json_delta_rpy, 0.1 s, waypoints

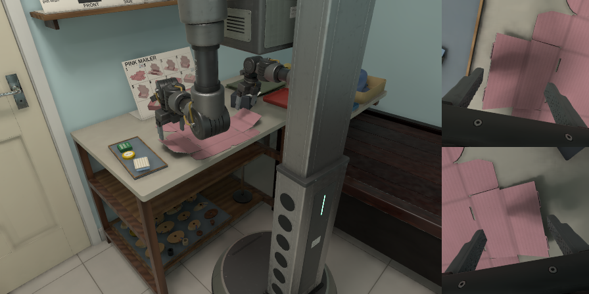R 454 -215 88, 19 7 -98, 2 -100 -7, 90. L 437 201 90, 20 -6 -98, 5 -100 7, 90. Base. Camera -576 684 676, 69 -50 -52, -60 -80 -3

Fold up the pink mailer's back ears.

{"right": {"position": {"x": 8.0, "y": -6.0, "z": -2.0}, "rotation": {"roll": -0.6, "pitch": 5.5, "yaw": 1.5}, "grip": 0.60}, "left": {"position": {"x": 10.0, "y": 5.0, "z": 0.0}, "rotation": {"roll": 0.3, "pitch": 5.6, "yaw": -1.0}, "grip": 0.60}}
